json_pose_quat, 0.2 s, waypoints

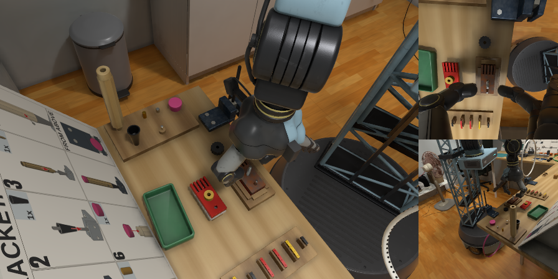R 441 -285 59, 0 -1 -100, -93 37 0, 39, tips 0 -33 158, 30 124 157, 0 29 161, -30 125 156. Camera 744 -207 578, -49 -28 -83, -58 81 7
{"arm": {"position": [0.441, -0.285, 0.059], "rotation": [0.003, 0.561, -0.828, 0.001], "gripper": 0.039, "thumb": [0.000, -0.033, 0.158], "index": [0.030, 0.124, 0.157], "middle": [0.000, 0.029, 0.161], "ring": [-0.030, 0.125, 0.156]}}

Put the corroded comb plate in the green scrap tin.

{"arm": {"position": [0.441, -0.285, 0.055], "gripper": 0.037, "thumb": [0.000, -0.031, 0.158], "ring": [-0.030, 0.125, 0.157]}}
